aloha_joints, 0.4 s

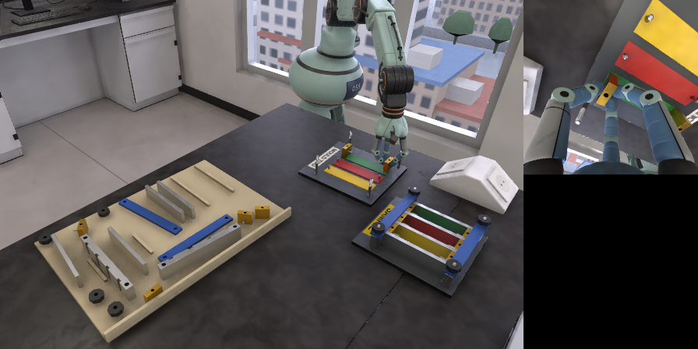R joints 46 66 46 7 62 131, 493 -504 57, 8 -1 -100, -100 1 -8, 9, tips 0 -18 147, 8 6 145, -8 6 145. Torso joints 322. Base. Camera 871 -1532 733, -53 62 -58, 76 65 0
[0.811, 1.157, 0.800, 0.119, 1.076, 2.287, 0.07, 0.000, -0.018, 0.147, 0.008, 0.006, 0.145, -0.008, 0.006, 0.145, 0.322, 0.000, 0.000, 0.000]

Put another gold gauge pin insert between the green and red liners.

[0.811, 1.165, 0.801, 0.120, 1.065, 2.286, 0.00, 0.000, -0.007, 0.141, 0.006, -0.001, 0.142, -0.005, -0.002, 0.142, 0.322, 0.000, 0.000, 0.000]
